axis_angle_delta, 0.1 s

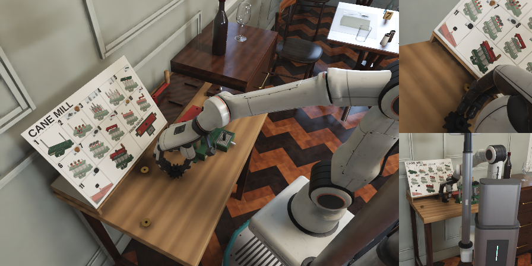R 446 296 45, -1 4 -100, 73 69 2, 33, tips 22 41 175, 33 94 177, 9 97 177, -14 60 80, -31 60 72. Camera -29 578 792, 53 -43 -73, -63 -78 0

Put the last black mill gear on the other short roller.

position: 0.0 0.0 0.6; rotation: 0.15 0.96 -0.25 0.1; gripper: 1.8; thumb: 0.2 1.9 -0.6; index: -0.1 -0.8 -0.2; middle: 0.0 -1.0 -0.3; ring: 0.0 0.0 0.0; little: 0.1 0.0 0.0
